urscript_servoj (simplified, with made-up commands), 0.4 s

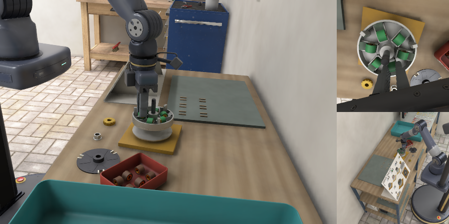R joints 13 53 80 0 46 -48, 546 -111 90, 1 0 -100, 58 -82 1, 14. Torso joints 587. Base. Camera 796 -797 445, -22 87 -44, 96 28 7
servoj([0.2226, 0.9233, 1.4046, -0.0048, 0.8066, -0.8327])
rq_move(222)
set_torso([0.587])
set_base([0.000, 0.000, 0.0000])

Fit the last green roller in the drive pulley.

servoj([0.2217, 0.9325, 1.4069, -0.0001, 0.8025, -0.8351])
rq_move(255)
set_base([0.000, 0.000, 0.0001])
